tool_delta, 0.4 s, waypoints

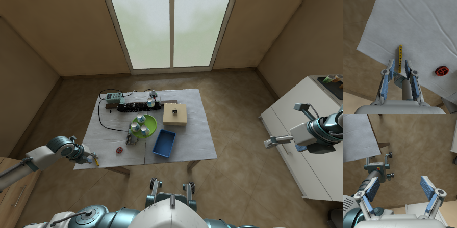R 397 418 126, 0 100 0, 100 0 -10, 96. L -436 680 138, 0 100 0, 78 0 62, 26. Base. Head 6 57. Camera 713, 0 84 54, 100 0 0

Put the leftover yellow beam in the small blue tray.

R500500500 L499499518500500500498 B500500500
